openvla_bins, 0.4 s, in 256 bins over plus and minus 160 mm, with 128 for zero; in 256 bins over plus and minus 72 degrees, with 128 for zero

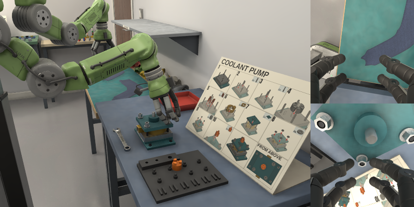R 58 46 911, 38 89 27, 24 -37 90, 24, tips 18 -20 146, 18 20 146, -18 19 147, -18 -19 146. L -277 -253 1446, 1 93 38, 86 -20 47, 55, tips 19 35 146, 18 -36 146, -18 -35 147, -18 35 146. Base. Camera 481, -1 -93 -38

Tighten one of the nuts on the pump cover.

128 128 128 128 128 128 33 129 132 129 128 124 128 128 124 128 128 131 129 128 128 128 128 128 128 111 128 128 128 128 128 128 128 128 128 128 128 128 128 128 128
